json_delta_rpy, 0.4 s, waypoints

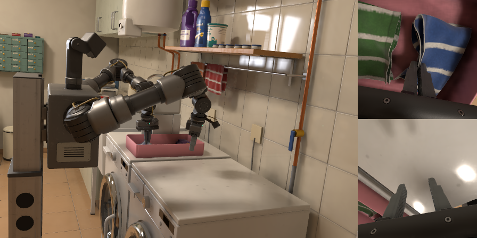R 563 -45 981, 0 24 -97, -50 -84 -21, 40. L 460 319 900, 7 0 -100, -100 0 -7, 4. Base. Camera -55 -1429 1375, 36 92 -18, 93 -35 8

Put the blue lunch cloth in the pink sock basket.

{"right": {"position": {"x": 0.2, "y": -0.3, "z": -0.2}}, "left": {"position": {"x": 4.0, "y": 1.2, "z": -6.2}, "rotation": {"roll": 0.4, "pitch": 4.2, "yaw": 0.0}, "grip": 0.00}}
